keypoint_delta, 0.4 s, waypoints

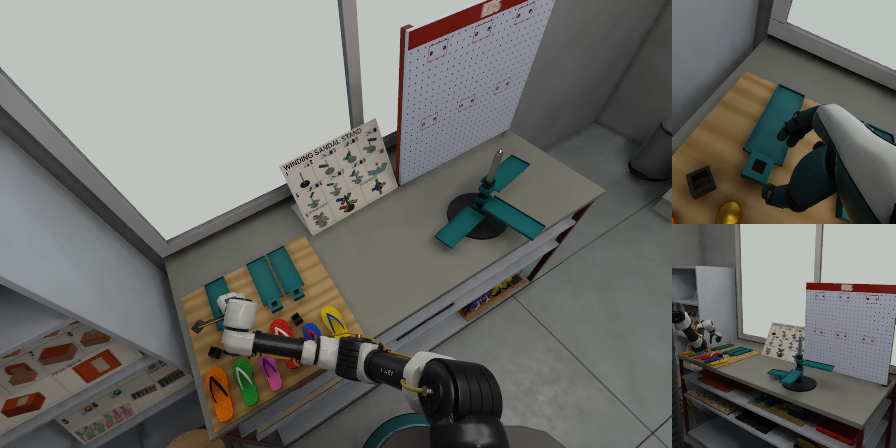R -452 934 369, -28 95 -15, -48 0 88, 54, tips 15 12 125, 24 81 126, 7 81 126, -10 40 66, -21 39 59. Base. Camera 1025, -10 79 60, 99 12 0

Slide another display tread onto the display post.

R488563497501499497497499505t500500500i500501500m500500500r500500500l500500500
